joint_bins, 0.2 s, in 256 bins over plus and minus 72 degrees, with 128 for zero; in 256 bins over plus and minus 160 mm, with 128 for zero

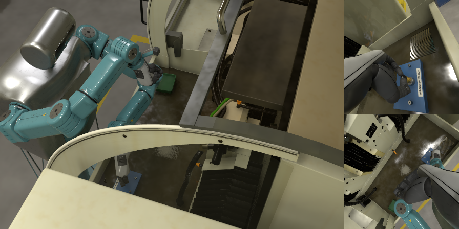R joints 131 4 -79 72 -66 87 -16, 456 121 471, 13 86 -50, 17 -52 -84, 0, tips 15 48 122, 23 49 125, 8 49 124. L joints 76 7 -91 101 43 -63 46, 404 -122 50, 1 2 -100, -58 81 1, 2, tips 19 -34 106, 19 -58 107, 7 -44 69. Torso joints 300. Base. Camera 964 -867 1666, -25 55 -79, 91 42 0

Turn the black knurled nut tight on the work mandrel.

128 128 128 128 128 128 128 0 128 128 128 128 128 128 128 128 128 136 129 122 118 161 149 81 0 128 128 128 128 128 128 128 128 126 128 128 128 128
